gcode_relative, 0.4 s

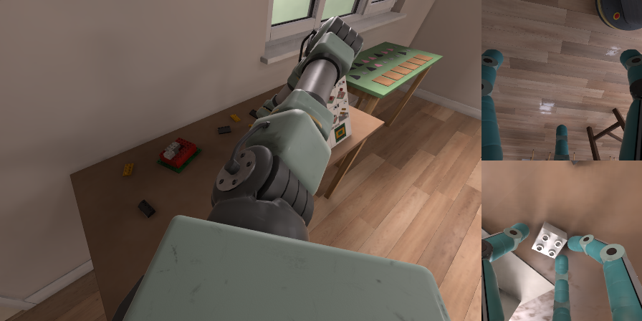R 62 -656 781, 0 0 -100, 96 -30 0, 42, tips 0 -52 147, 15 9 147, -15 9 147. L 51 607 1086, 0 0 -100, 0 -100 0, 142, tips 0 82 147, 71 -41 147, -71 -41 147. Base. Head -78 47. Camera 39 -78 1403, 14 -66 -73, -98 -21 0

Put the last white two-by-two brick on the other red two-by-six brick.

T1 G91 G1 X0.0 Y0.0 Z0.0 A0.0 B0.0 C0.0 S23.6
T1 M100 (thumb) 0.0 16.4 0.8
T1 M100 (index) -4.9 -2.9 0.0
T1 M100 (middle) 5.5 -2.7 -0.5
